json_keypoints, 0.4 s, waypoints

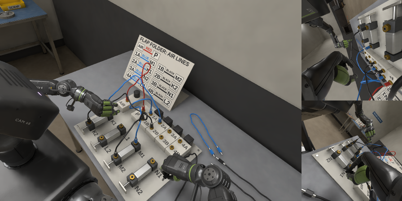R 322 -230 116, 8 23 -97, -6 97 22, 2, tips 16 33 124, 16 57 125, 7 45 63, -10 43 56, -22 42 51. L 395 102 189, 81 -47 -34, 50 86 1, 11, tips 15 -28 124, 15 -66 125, 6 -43 74, -10 -40 66, -21 -39 60. Base. Camera 15 -342 826, 58 40 -71, 61 -79 6
{"right": {"points": [312.1, -257.4, 232.9, 322.4, -241.3, 113.9, 321.0, -219.5, 118.8], "thumb": [16.5, 33.5, 124.0], "index": [16.0, 56.7, 124.9], "middle": [6.8, 45.0, 62.9], "ring": [-10.0, 42.6, 56.2], "little": [-21.8, 41.7, 51.2]}, "left": {"points": [297.5, 158.8, 230.2, 402.8, 115.8, 189.1, 387.1, 88.8, 188.7], "thumb": [15.2, -28.2, 124.3], "index": [15.2, -65.6, 125.1], "middle": [6.5, -43.4, 73.8], "ring": [-10.2, -39.9, 65.8], "little": [-21.2, -39.1, 59.9]}, "base": [0.0, 0.0, 0.000]}

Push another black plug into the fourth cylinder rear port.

{"right": {"points": [301.2, -222.6, 228.2, 351.6, -201.9, 120.8, 345.5, -182.8, 123.5], "thumb": [17.0, 46.3, 119.9], "index": [18.1, 43.6, 119.9], "middle": [6.7, 44.7, 63.2], "ring": [-10.0, 42.8, 55.9], "little": [-21.5, 41.7, 51.3]}, "left": {"points": [297.3, 158.6, 230.3, 402.9, 115.9, 189.1, 386.8, 88.4, 188.8], "thumb": [15.2, -28.3, 124.3], "index": [15.2, -65.4, 125.1], "middle": [6.4, -43.7, 73.8], "ring": [-10.3, -39.8, 65.9], "little": [-21.2, -39.1, 60.0]}}
